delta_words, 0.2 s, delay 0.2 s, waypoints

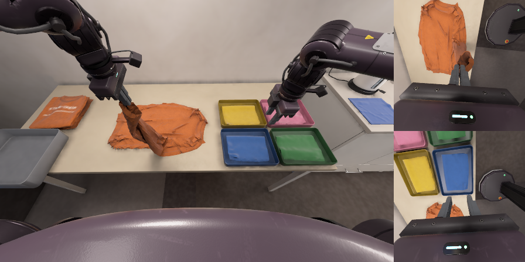R 289 427 361, 0 100 9, 0 9 -100, 36. L -229 315 339, 0 99 17, 0 17 -99, 3. Base. Head 0 55. Camera 799, -1 82 57, 100 1 0

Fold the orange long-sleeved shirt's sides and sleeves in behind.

R right 1 near 2 tipaway 0 L right 1 near 2 tipaway 0 open 3 B500500500
